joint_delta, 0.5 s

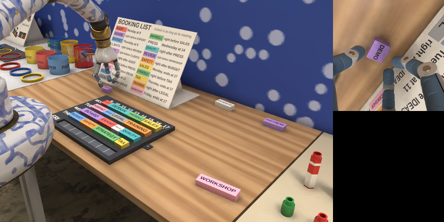R joints -30 68 -3 54 0 51 27, 637 294 49, 13 1 -99, 99 2 13, 33, tips 0 -47 147, 12 7 147, -12 7 147. Torso joints 566. Base. Camera -108 -722 514, 66 61 -44, 68 -73 1

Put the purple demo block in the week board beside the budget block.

R499529500481500490503501t500500500i500500500m500501501
